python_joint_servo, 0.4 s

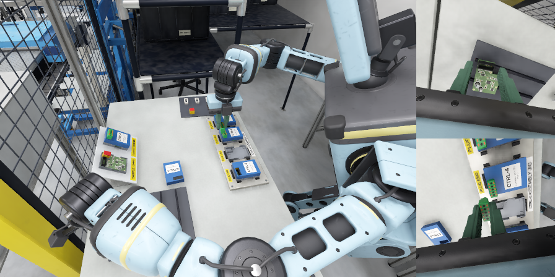R joints 124 8 -83 87 -86 98 -43, 486 26 112, 0 -1 -100, -84 -54 0, 14. L joints 118 53 -85 60 87 -93 50, 603 487 50, 0 0 -100, 67 -74 0, 44. Torso joints 377. Base. Camera 334 603 624, 24 -67 -70, -93 -36 3
right.servo_j([2.159, 0.135, -1.451, 1.518, -1.504, 1.710, -0.745])
right.gripper.move(0.014)
left.servo_j([2.056, 0.917, -1.485, 1.055, 1.524, -1.624, 0.868])
left.gripper.move(0.044)
torso.move(0.377)
base.move(0.000, 0.000, 0.000)

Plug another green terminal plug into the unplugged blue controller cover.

right.servo_j([2.169, -0.101, -1.447, 1.509, -1.491, 1.692, -0.534])
right.gripper.move(0.007)
left.servo_j([2.056, 0.916, -1.485, 1.059, 1.521, -1.622, 0.874])
